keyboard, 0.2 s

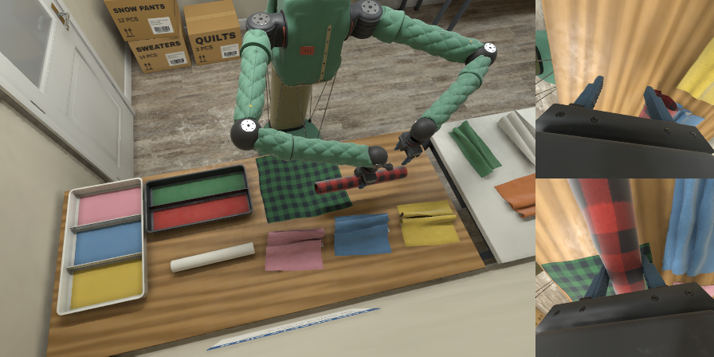R 420 1132 528, 0 100 -1, 21 -1 -98, 53. L 629 1120 652, 1 100 0, 21 0 -98, 72. Base. Camera 1272, 1 90 43, 100 -1 0

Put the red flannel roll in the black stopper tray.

R> x5 B 0 -2 0.0
